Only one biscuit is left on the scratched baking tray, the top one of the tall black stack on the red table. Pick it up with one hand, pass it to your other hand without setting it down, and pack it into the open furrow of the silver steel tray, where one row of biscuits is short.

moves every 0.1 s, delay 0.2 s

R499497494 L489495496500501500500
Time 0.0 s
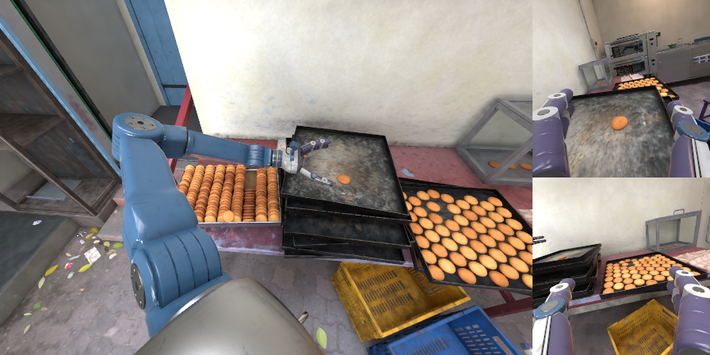C547 R642628251519505598598511481126t500425646i512574647m488574647e606558149 L549610369600506494493526404126t500575645i512426647m488426647e422568341

R501499492 L489497497
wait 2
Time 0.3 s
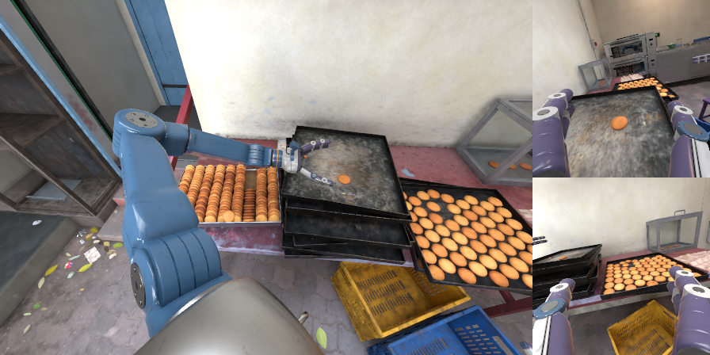C547 R643628250519505598598511481126t500425646i512574647m488574647e606559148 L549611369600506493492526404126t500575645i512426647m488426647e425564342

R498497495
hold
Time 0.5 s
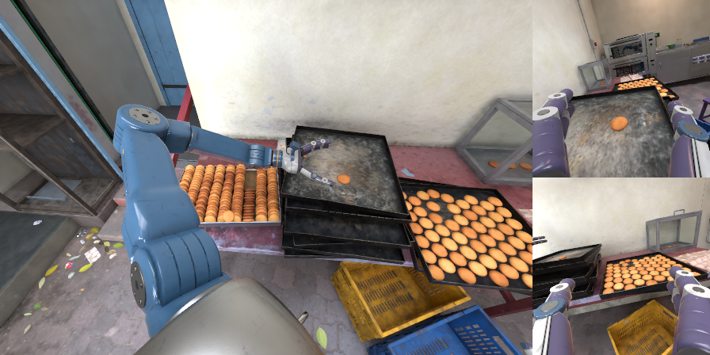C547 R642629250519505598597511481126t500425646i512574647m488574647e606559149 L549610369600506493492526404126t500575645i512426647m488426647e425563342

L488495496
hold
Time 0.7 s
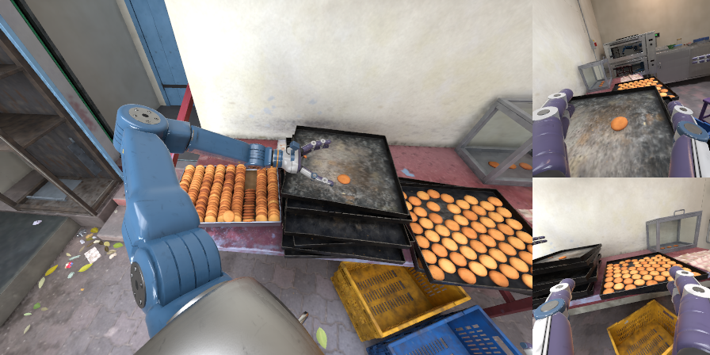C547 R643628250519506598597511481126t500425646i512574647m488574647e606559149 L549610369600506493492526404126t500575645i512426647m488426647e426563342

hold
Rt500501500i500499500m500499500 L488494496499500501500t500499500i500501500m500501500
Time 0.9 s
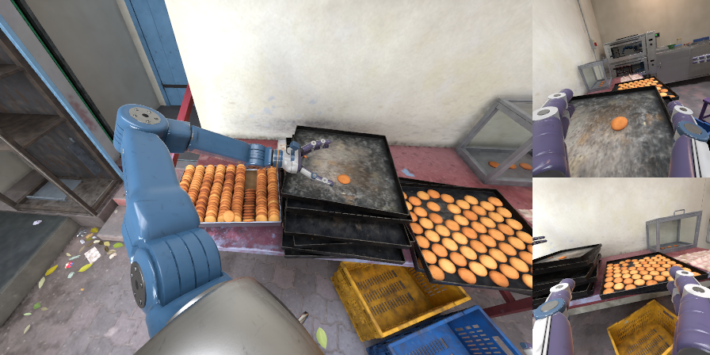C547 R643629250519505598597511481126t500425646i512574647m488574647e606559149 L549610369600506493492526404126t500575645i512426647m488426647e425563342

R497495499498498499500t500512500i500488500m500488500 L489494496499500504500t500488500i500512500m500512500
R496493506496495498500 L492494496500500508500i500512500m500512500
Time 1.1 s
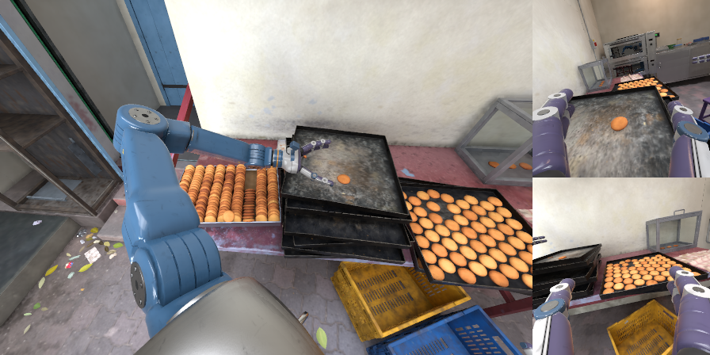C547 R642629250518506598598511481126t500426646i512572647m488572647e606559149 L549610369600507494492526404126t500574646i512427647m488427647e425563342

R494489518494491496500t500510499i500490499m500490499 L495495498500500514500t500490500i500511500m500511500
R491486529493487493500t500507499i500490499m500490499 L499496499499499521500t500493500i500511500m500511500
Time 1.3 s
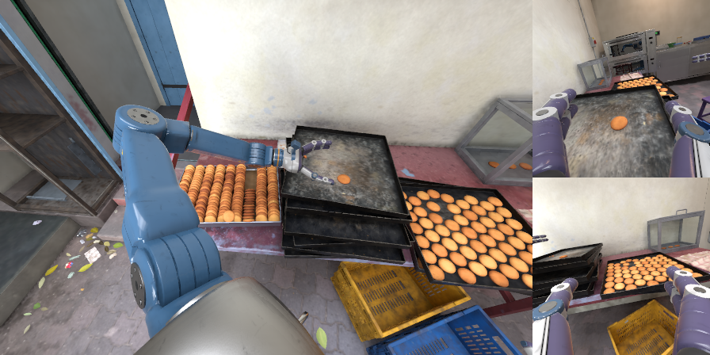C547 R642627253514508599599509485109t500436646i512562647m488562647e607557151 L551610370599513494490526404110t500564646i512437647m488437647e425563342

R488485540491482491500t500506500i500489500m500489500 L504498501499498528500t500494500i500511500m500511500
R487486545489480490500t500506500i500488500m500488500 L508499502500498531500t500494500i500511500m500511500
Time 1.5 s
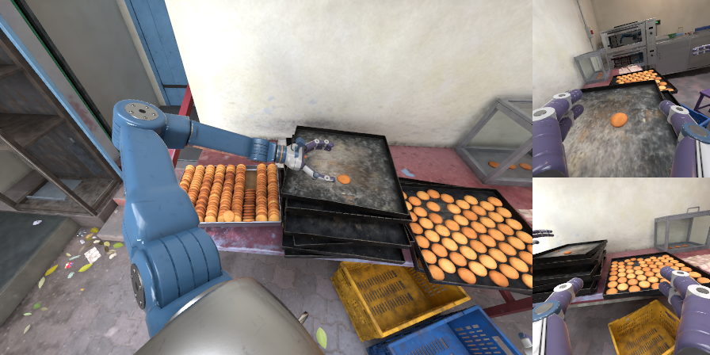C547 R640625259506512599600504493102t500439645i512558647m488558647e609551160 L553610370597525494488524404103t500561646i512441647m488441647e428556342

R486488548488479490500t500506500i500488500m500488500 L512501502500498533500t500494499i500511499m500511499
R486490548489478490500t500507500i500488500m500488500 L515504503500498533500t500493500i500511495m500511495
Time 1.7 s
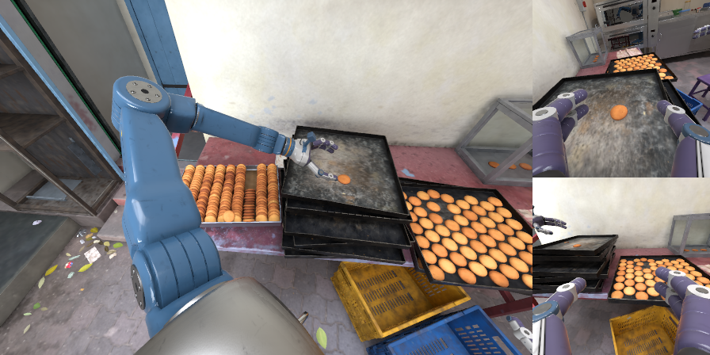C547 R637623269493520598600496508091t500443646i512551647m488551647e609543174 L556612371589546496484521404091t500557646i512449647m488449647e439541341

R486493550489478489500t500508500i500490500m500490500 L518507503500498533500t500492500i500512490m500512490
R486495550489478489500t500509500i500495500m500495500 L520510503500498533500t500491499i500512485m500512485
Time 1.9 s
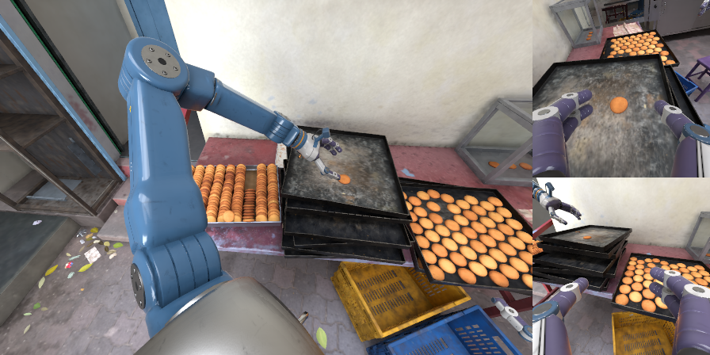C547 R634621279479529593596491525080t500447646i512544647m488544647e607538190 L559613372576565496481517403080t500553646i512456645m488456645e455527337

R486498544490481491500t500509500i500496500m500496500 L520512503500497533500t500491495i500504493m500504493
R487499538492484492500t500509500 L519513503500497532500t500491492i500503494m500503494
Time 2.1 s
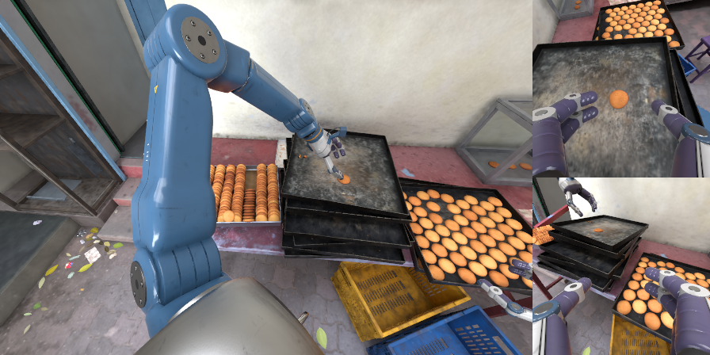C547 R631620293464541584588485545068t500454646i512539647m488539647e604536205 L564617373553585497478510403062t500546645i512467634m488467634e474520331

R491500525495489494500t500501500i500496500m500496500 L516514502501498528500t500491489
R494500514497494496500t500511499i500489499m500489499 L513513502501499523500t500495493
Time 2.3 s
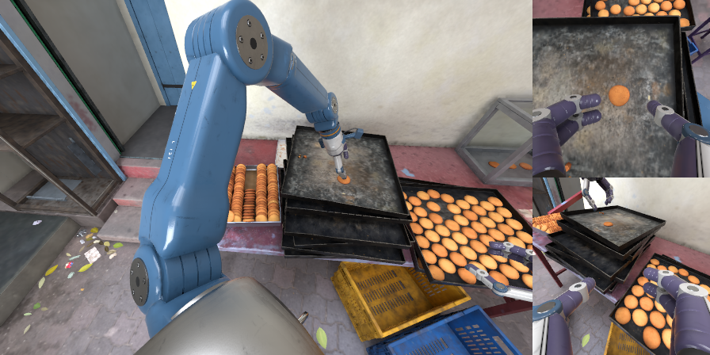C547 R629621298459546579583484553063t500458646i512538647m488538647e601537215 L567619374537593498478506403058t500541641i512467633m488467633e491520325

R496499505499497498500t500504500i500497500m500497500 L508508500500499515500t500497495
R497499502t500502500i500503500m500503500 L503504499500499509500t500498496
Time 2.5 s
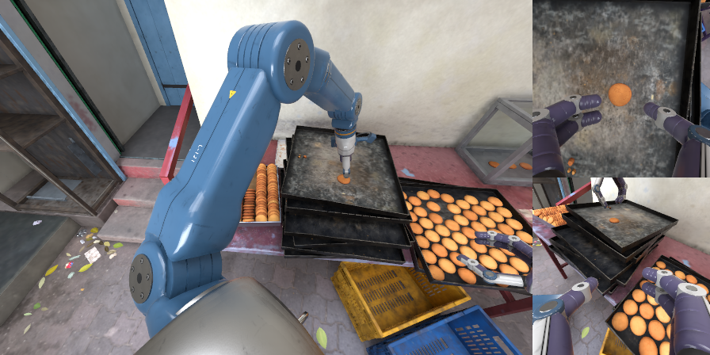C547 R627621302456549575580483558057t500460646i512534646m488534646e599538219 L570623374520598498478503403051t500536635i512468631m488468631e502525323

R498499499500500500500 L500501499501499504500t500497498i500501499m500501499
R499498498 L498500500501500502500t500495500i500505498m500505498
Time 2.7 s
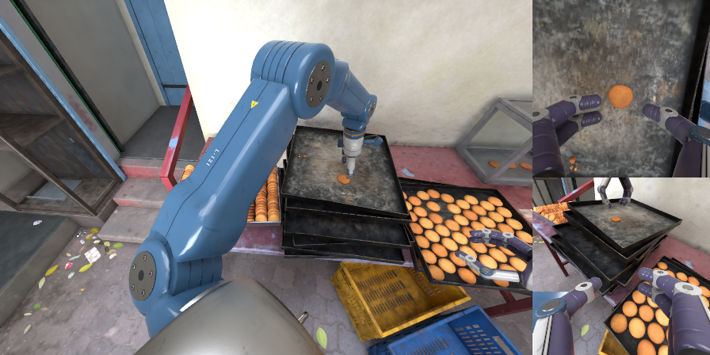C547 R627621303455550574579483559053t500463645i512533646m488533646e599539220 L571624374513599498478501402050t500535632i512468631m488468631e507529323

R499498498 Lt500499499i500499500m500499500
L498499499500500500500t500500498
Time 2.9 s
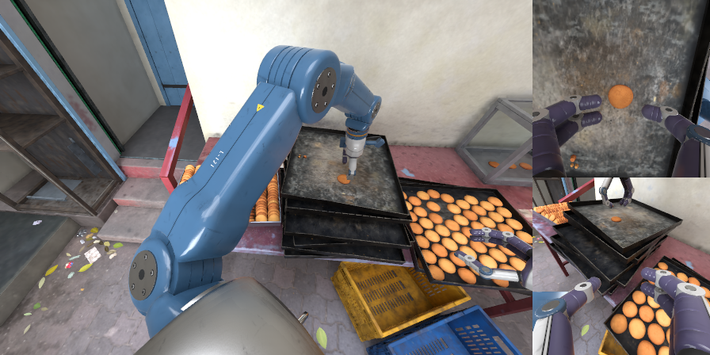C547 R627621303455550574579483559057t500462646i512536646m488536646e599539220 L572624375511599498478501402044t500532632i512471630m488471630e508530322

hold
Lt500501499i500499500m500499500
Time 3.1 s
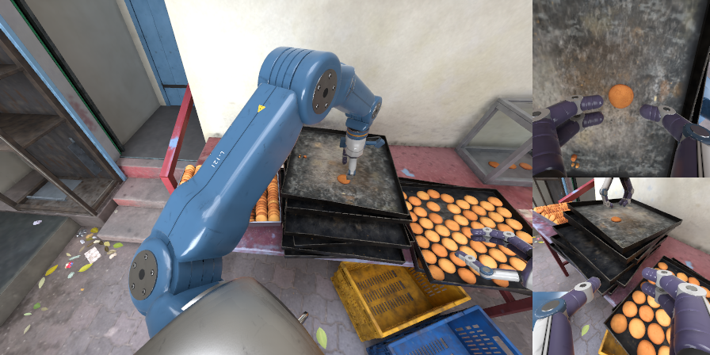C547 R627621303455550574579483559057t500462646i512537646m488537646e599539220 L572625375511599498478501402047t500533630i512468631m488468631e508530322

hold
hold
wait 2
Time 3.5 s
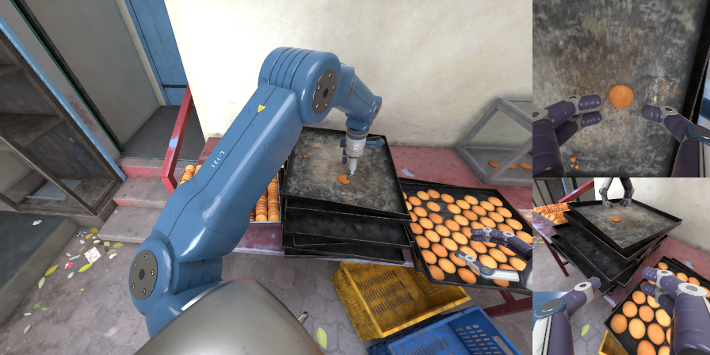C547 R627621303455550574579483559057t500462646i512537646m488537646e599539220 L572624375511599498478501402048t500533630i512468630m488468630e508530322

R498498498
R498498497 L497498498
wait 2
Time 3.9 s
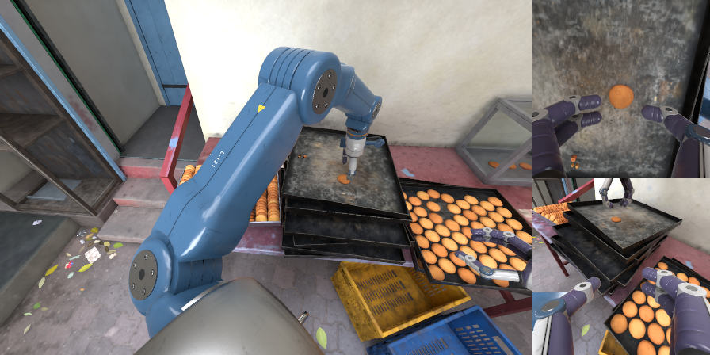C547 R627621303455550574579483559057t500462646i512537646m488537646e599538220 L572624375511599498478501402048t500533630i512468630m488468630e508530322

hold
L498505499
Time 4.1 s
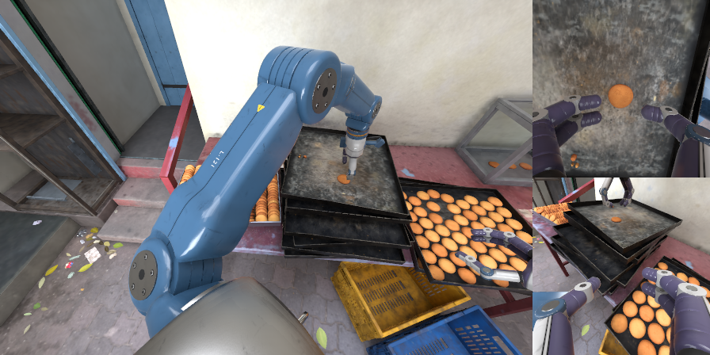C547 R627621303455550574579483559057t500462646i512537646m488537646e599538220 L572624375511599498478501402048t500533630i512468630m488468630e508529322

L498511499500501500500
L499519499
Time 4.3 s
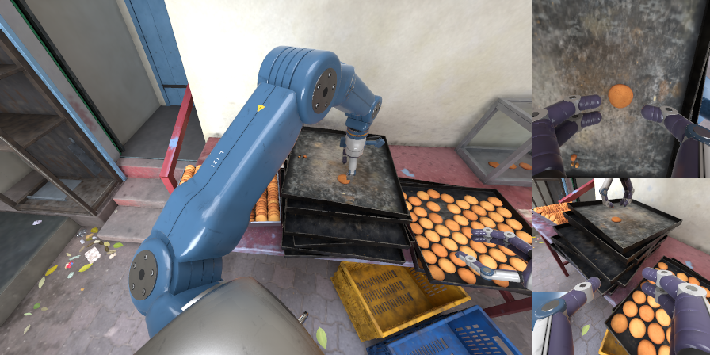C547 R627621303455550574579483559057t500462646i512537646m488537646e599538220 L572625375511599498478501402048t500533630i512468630m488468630e508530323

L500523499500502500500
L499522498
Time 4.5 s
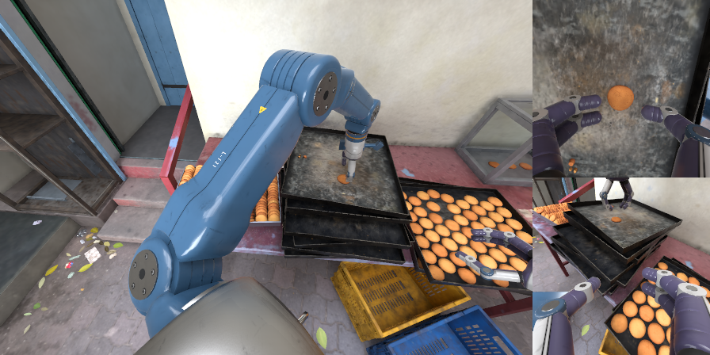C547 R627621303455550574579483559057t500462646i512537646m488537646e599538220 L572630375511599498477500403048t500533630i512468630m488468630e509532323

L498516498
L498510498
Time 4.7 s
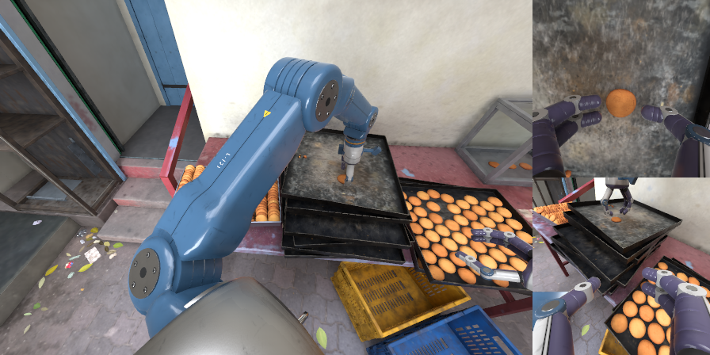C547 R627621303455550574579483559057t500462646i512537646m488537646e599538220 L572635375510599498476500403048t500533630i512468630m488468630e511535324

L497507498
hold
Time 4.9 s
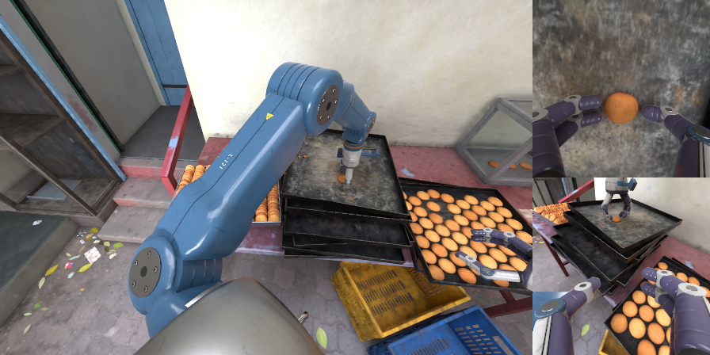C547 R627621303455550574579483559057t500462646i512537646m488537646e599538220 L572637375510599498476500403048t500533630i512468630m488468630e511536325

L498500499
hold
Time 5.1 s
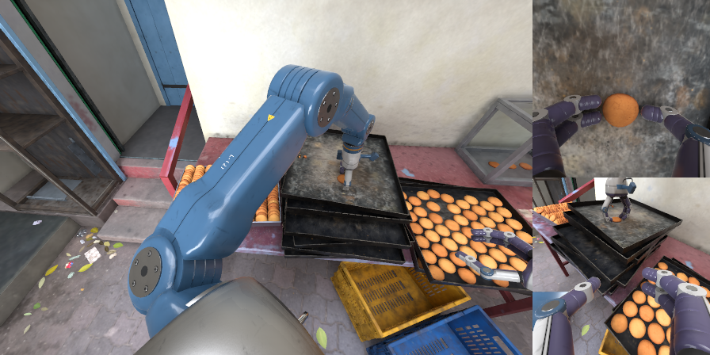C547 R627621303455550574579483559057t500462646i512537646m488537646e599538220 L572638375510599498476500403048t500533630i512468630m488468630e512537325

hold
Lm500499501
Lt500495500i500505500m500504501
hold
Li500505500m500505501
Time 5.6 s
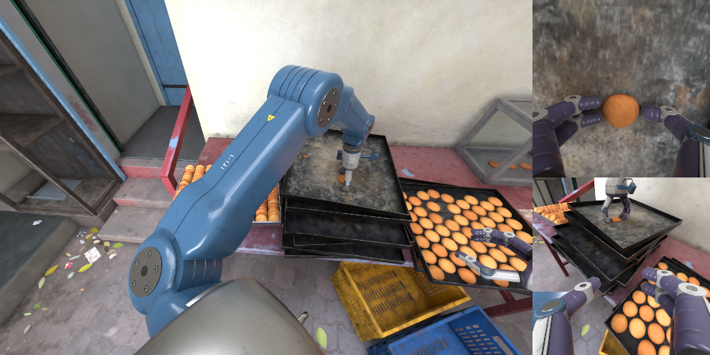C547 R627621303455550574579483559057t500462646i512537646m488537646e599538220 L572638375511599498476501403046t500532630i512469630m488469630e512537325

Lt500495500i500505500m500505500
Lt500499499i500501500m500501500
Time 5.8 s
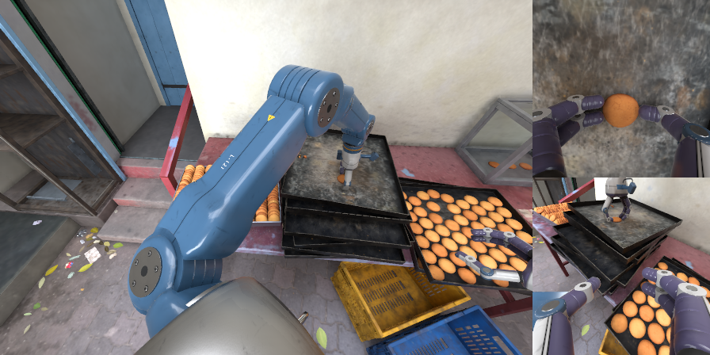C547 R627621303455550574579483559057t500462646i512537646m488537646e599538220 L572638375511599498476501403040t500529630i512473630m488471631e512537325

Lt500497499i500501500m500502499
Li500501499
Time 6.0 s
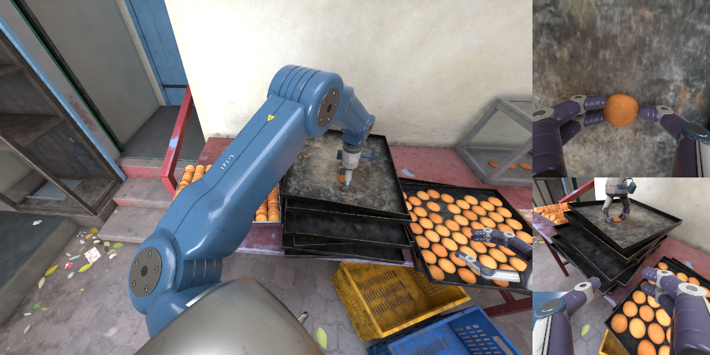C547 R627621303455550574579483559057t500462646i512537646m488537646e599538220 L572637375510599498476500403039t500528630i512474631m488472631e512537325

Lt500496499i500502499m500503499
Lm500504499
Lt500497499
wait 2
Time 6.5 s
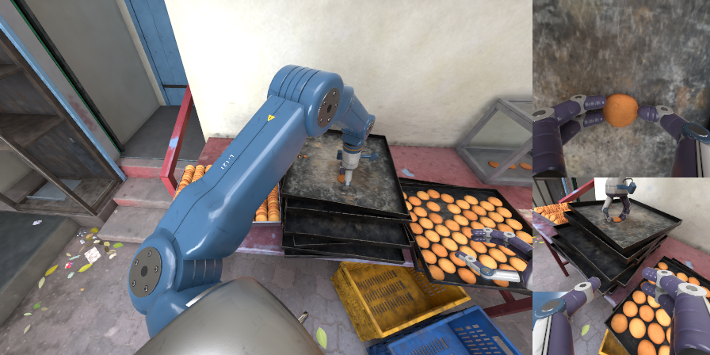C547 R627621303455550574579483559057t500462646i512537646m488537646e599538220 L572638375510599498476500403038t500528629i512474631m488472630e512537325

L497497499
L497493499
L498489499
L498485498
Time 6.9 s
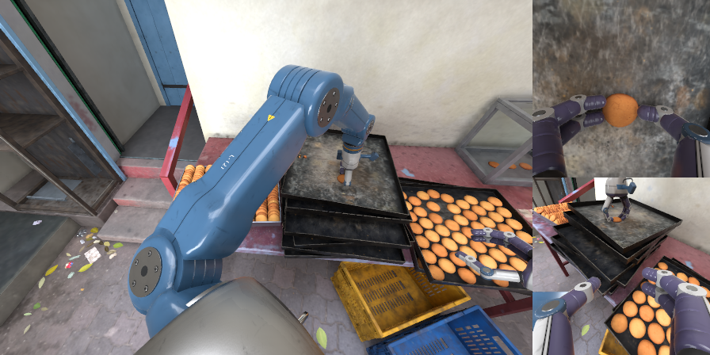C547 R627621303455550574579483559057t500462646i512537646m488537646e599538220 L572637375510599498476500403038t500528629i512474630m488472630e511536325

L499482497
L500480496
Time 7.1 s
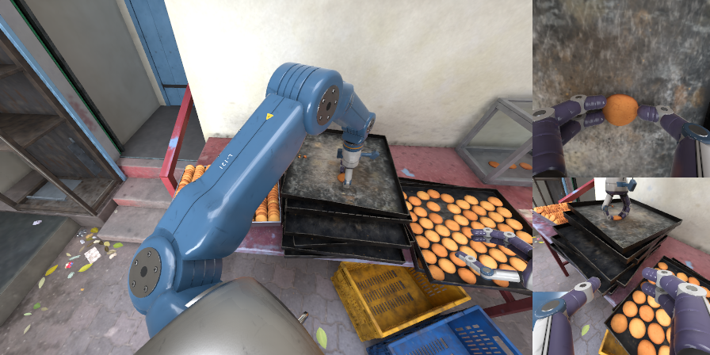C547 R627621303455550574579483559057t500462646i512537646m488537646e599538220 L572634375511599498476500403038t500528630i512474630m488472630e511535324

L504481492
L509485486
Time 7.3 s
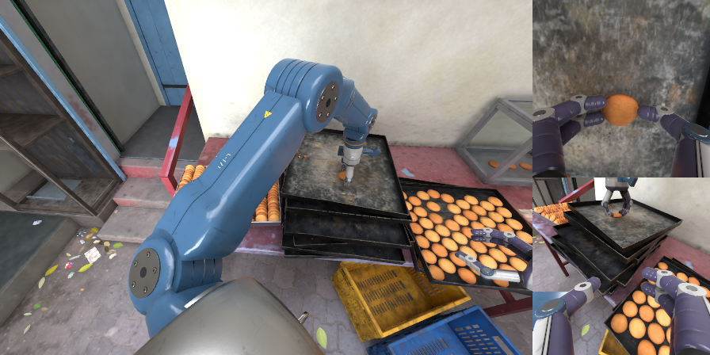C547 R627621303455550574579483559057t500462646i512537646m488537646e599538220 L573631374511599498476500403038t500528630i512474630m488472630e510533323

L515490480
L518495477
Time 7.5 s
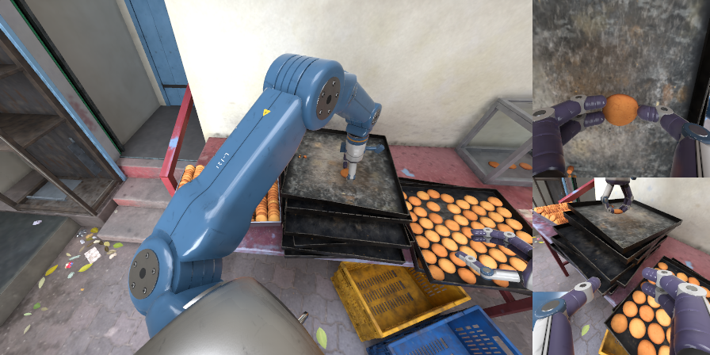C547 R627621303455550574579483559057t500462646i512537646m488537646e599538220 L574627372511599498476500403038t500528630i512474630m488472630e511531321

L519498475
L519500474
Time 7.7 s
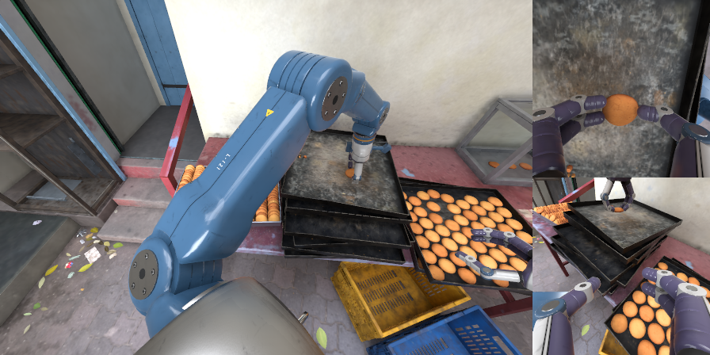C547 R627621303455550574579483559057t500462646i512537646m488537646e599538220 L578626368510599498476501403038t500528630i512474630m488472630e514530318

L519500474
L520500474
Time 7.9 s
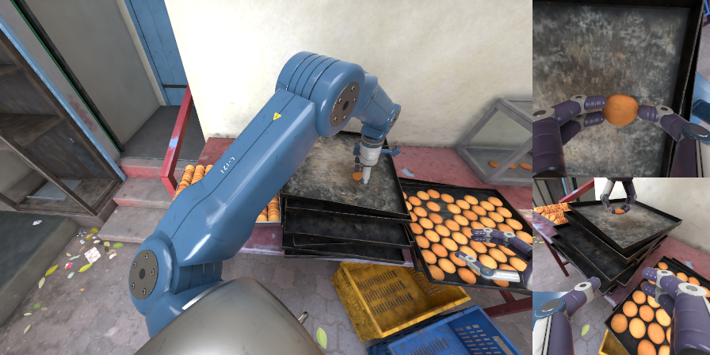C547 R627621303455550574579483559057t500462646i512537646m488537646e599538220 L582626364510599498476501403038t500528630i512474630m488472630e517531314

L519500474
L519500474
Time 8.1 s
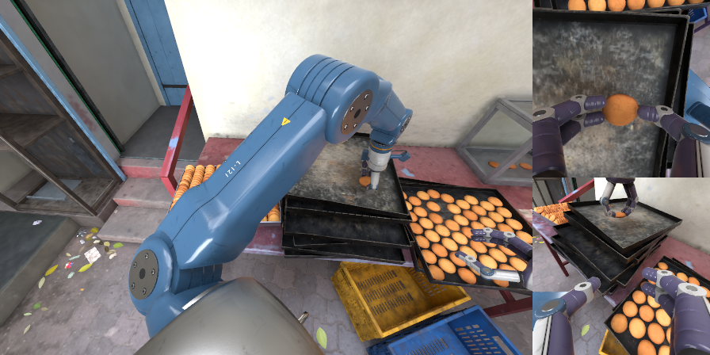C547 R627621303455550574579483559057t500462646i512537646m488537646e599538220 L588626357510599498476501403038t500528630i512474630m488472630e520531311

L519499473
L519499473
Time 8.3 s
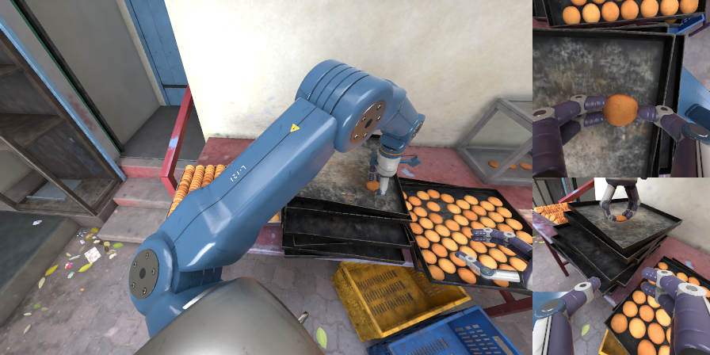C547 R627621303455550574579483559057t500462646i512537646m488537646e599538220 L591626353510599498476501403038t500528630i512474630m488472630e523532307

L519500474500501499500
L518500475
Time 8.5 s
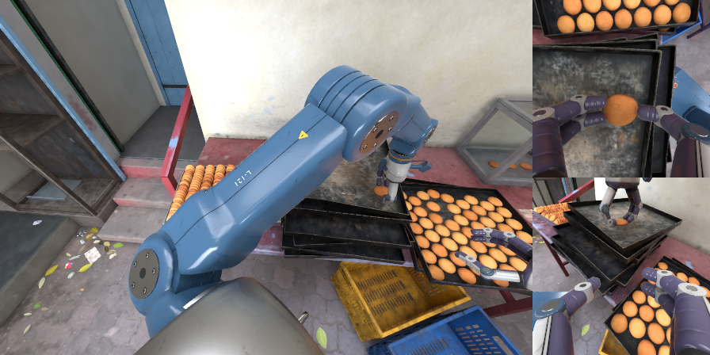C547 R627621303455550574579483559057t500462646i512537646m488537646e599538220 L596626348510599498476501403038t500528630i512474630m488472630e526533303

L513499480
L507499486
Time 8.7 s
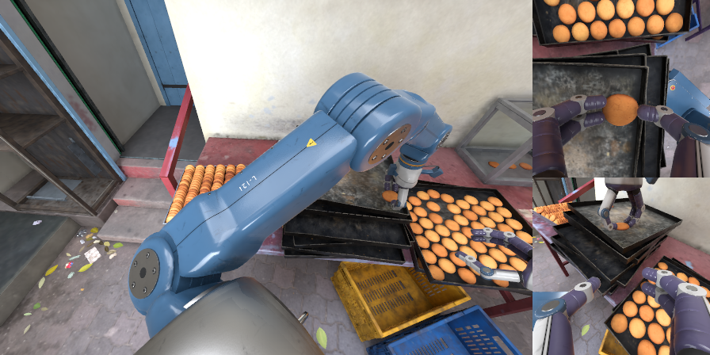C547 R627621303455550574579483559057t500462646i512537646m488537646e599538220 L602627342510599499475501403038t500528630i512474630m488472630e528535300

L503499492
L500499495
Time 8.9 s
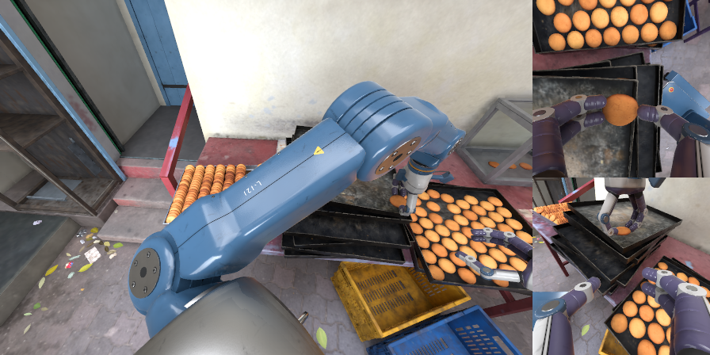C547 R627621303455550574579483559057t500462646i512537646m488537646e599538220 L604627339510599498475501403038t500528630i512474630m488472630e529536299

hold
hold
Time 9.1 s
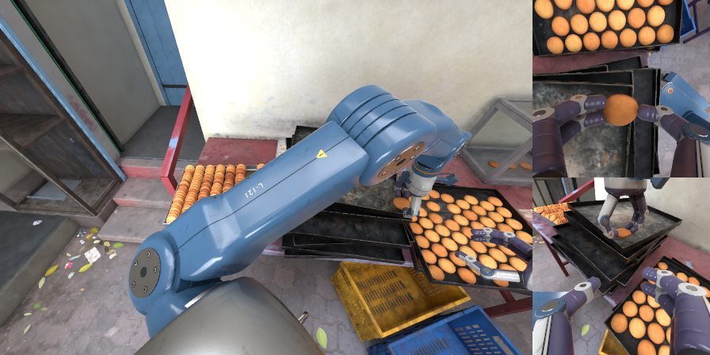C547 R627621303455550574579483559057t500462646i512537646m488537646e599538220 L604627339510599498475501403038t500528630i512474630m488472630e530536299

hold
L500500494
L502502490
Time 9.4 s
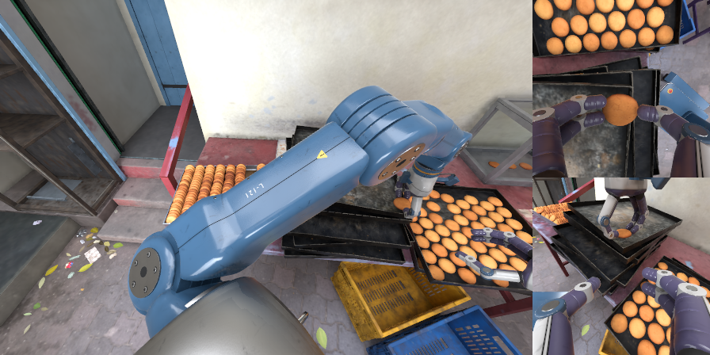C547 R627621303455550574579483559057t500462646i512537646m488537646e599538220 L604627339510599498475501403038t500528630i512474630m488472630e530536299

L504504487
L504505487
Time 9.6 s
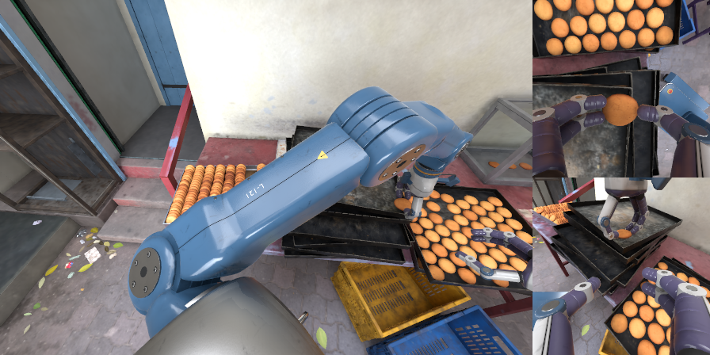C547 R627621303455550574579483559057t500462646i512537646m488537646e599538220 L606628337510599498476501403038t500528630i512474630m488472630e531537298

L502505490
L500506493
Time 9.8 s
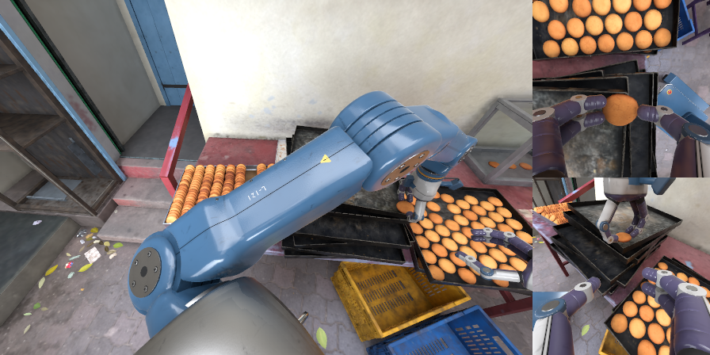C547 R627621303455550574579483559057t500462646i512537646m488537646e599538220 L607629335510599498476501403038t500528630i512474630m488472630e531538297

L499506495
L498505496
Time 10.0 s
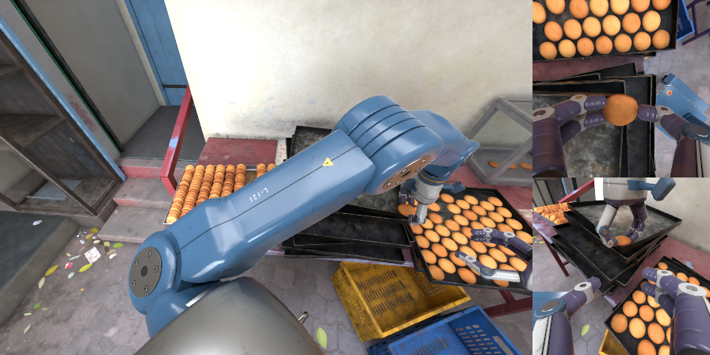C547 R627621303455550574579483559057t500462646i512537646m488537646e599538220 L607630334510599498476501403038t500528630i512474630m488472630e532539296

hold
L497500497500501500500i500501500m500502499
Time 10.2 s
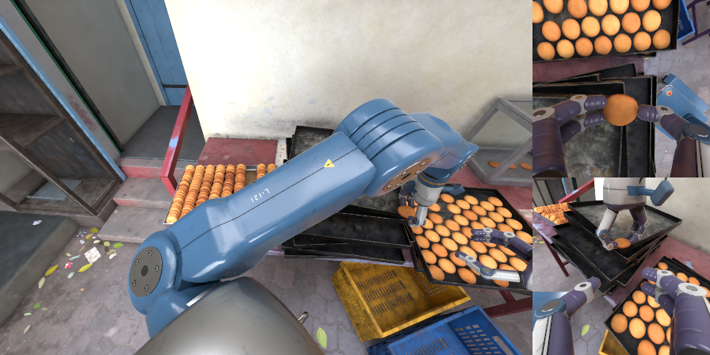C547 R627621303455550574579483559057t500462646i512537646m488537646e599538220 L608632334510599498476501403038t500528630i512474630m488472630e532540297

Lt500499500i500501500m500501500
Lt500501500i500499500m500499500
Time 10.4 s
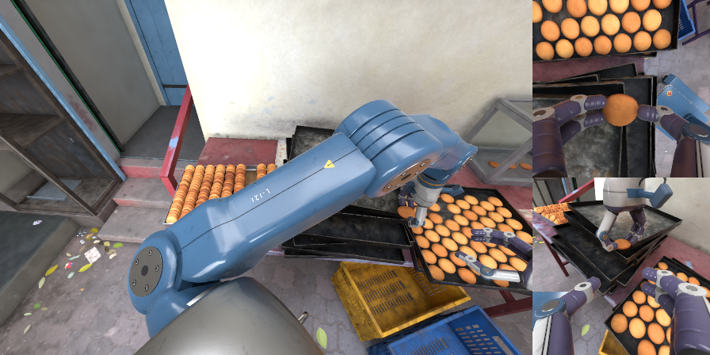C547 R627621303455550574579483559057t500462646i512537646m488537646e599538220 L608632334510599498475501403038t500528629i512474630m488472630e533540297

Lt500504500i500497500m500497500
Lt500505501i500495500m500495502
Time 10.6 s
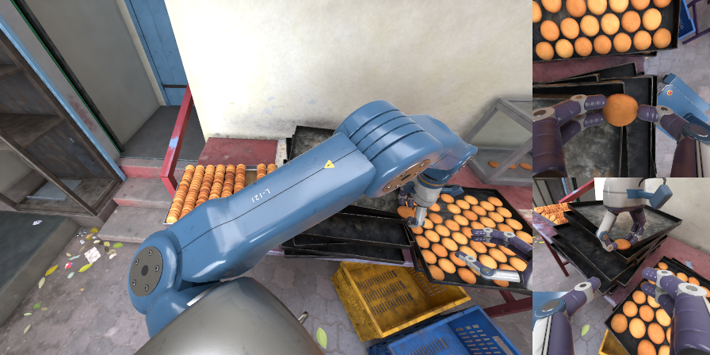C547 R627621303455550574579483559057t500462646i512537646m488537646e599538220 L608632334510599498475501403038t500528630i512474631m488472630e533540297

Lt500504500i500495500m500497500
hold
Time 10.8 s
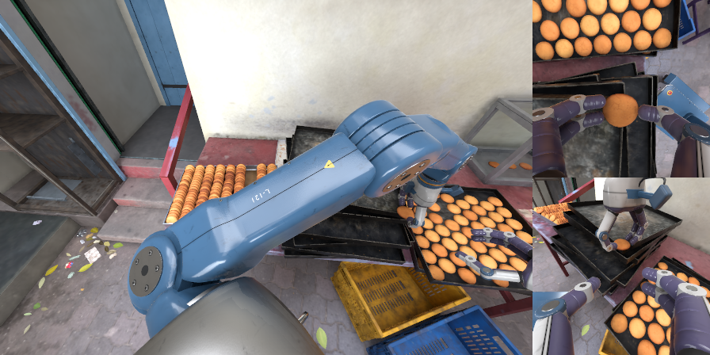C547 R627621303455550574579483559057t500462646i512537646m488537646e599538220 L608632334510599498475501403045t500532630i512471631m488469631e533540297

hold
Li500499500
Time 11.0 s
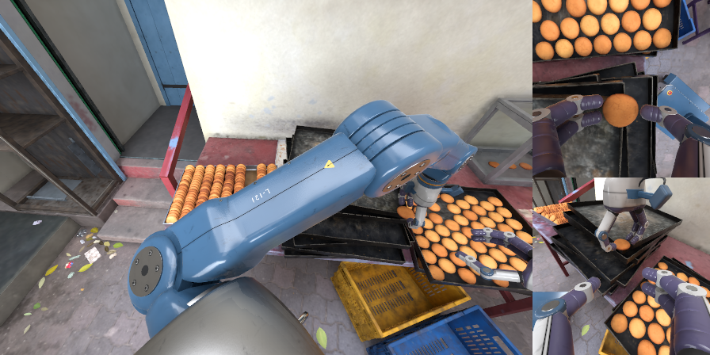C547 R627621303455550574579483559057t500462646i512537646m488537646e599538220 L608632334510599498475501403047t500533630i512469631m488468630e533540297

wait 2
R495499503499500499500 L497493496
R491498510497500497500 L497487497499500500500
